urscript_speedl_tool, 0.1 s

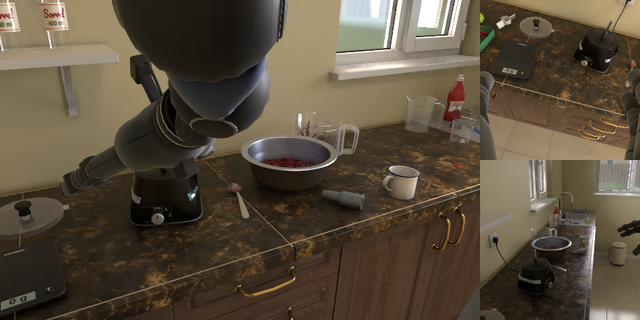R -135 206 472, -45 55 70, 80 -9 59, 152, tips 0 -92 177, 15 90 178, -15 90 178. Camera 1471, 0 39 92, 100 0 0

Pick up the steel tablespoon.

speedl(in_tool([-0.002, 0.023, 0.019, 0.00, 0.00, 0.16]), a=5)
rq_move(0)
set_thumb([0.000, 0.050, 0.000])
set_index([0.000, -0.050, 0.000])
set_middle([0.000, -0.050, 0.000])
